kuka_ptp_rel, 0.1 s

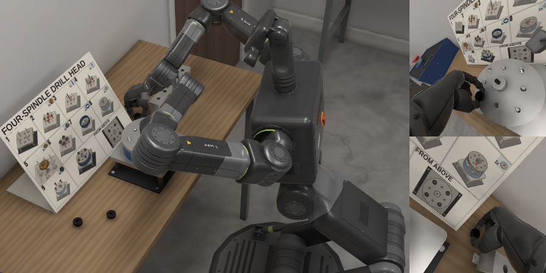R joints 115 32 -114 110 -121 71 -84, 544 -114 20, 0 1 -100, 99 -17 0, 11, tips 15 29 124, 15 65 126, 6 45 63, -10 43 56, -22 41 51. L joints 129 32 -100 130 83 -100 124, 407 118 132, 0 0 -100, -86 -50 0, 2, tips 1 -35 124, 29 -59 125, 7 -44 70, -10 -42 61, -22 -41 56. Torso joints 185. Camera -45 1357 1391, 17 -71 -68, -97 -23 0

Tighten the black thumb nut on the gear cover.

R: GRIP(0.0)
L: PTP_REL {A1 -0.05, A2 -0.04, A3 -0.02, A4 -0.01, A5 -0.05, A6 0.01, A7 0.03}
L: GRIP(4.7)
L: SET_thumb({thumb_x -1.1, thumb_y 1.7, thumb_z 0.0})
L: SET_index({index_x 1.0, index_y -1.1, index_z 0.1})
